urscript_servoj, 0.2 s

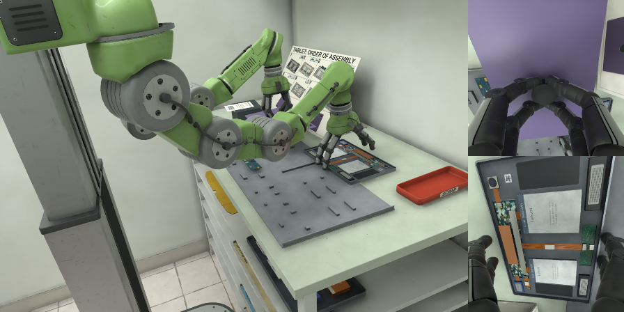R joints -24 41 17 51 131 128 -23, 636 36 25, 13 0 -99, -99 -1 -13, 126, tips 18 -83 141, 18 84 141, -18 85 140, -18 -83 141. L joints 11 -6 87 37 113 161 -87, 523 269 104, 3 -5 -100, 99 -12 4, 4, tips 21 6 144, 18 -14 143, -18 -7 146, -18 3 146. Torso joints 652. Base. Camera 65 -772 540, 23 86 -45, 94 -31 -12
servoj([-0.4209, 0.7071, 0.2985, 0.8951, 2.2928, 2.2282, -0.3945]) # right
rq_move(0) # right
set_thumb([0.018, -0.083, 0.141]) # right
set_index([0.018, 0.084, 0.141]) # right
set_middle([-0.018, 0.085, 0.140]) # right
set_ring([-0.018, -0.083, 0.141]) # right
servoj([0.1920, -0.1017, 1.5219, 0.6509, 1.9647, 2.8040, -1.5211]) # left
rq_move(247) # left
set_thumb([0.021, 0.006, 0.144]) # left
set_index([0.018, -0.014, 0.143]) # left
set_middle([-0.018, -0.007, 0.146]) # left
set_ring([-0.018, 0.003, 0.146]) # left
set_torso([0.652])
set_base([0.000, 0.000, 0.0000])

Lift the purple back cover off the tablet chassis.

servoj([-0.4163, 0.7358, 0.2772, 0.8734, 2.3109, 2.2009, -0.3799]) # right
set_index([0.018, 0.083, 0.142]) # right
set_middle([-0.018, 0.082, 0.142]) # right
servoj([0.1921, -0.1011, 1.5223, 0.6497, 1.9643, 2.8045, -1.5215]) # left
rq_move(255) # left
set_thumb([0.018, -0.012, 0.134]) # left
set_index([0.018, 0.008, 0.132]) # left
set_middle([-0.018, 0.028, 0.124]) # left
set_ring([-0.018, -0.030, 0.123]) # left
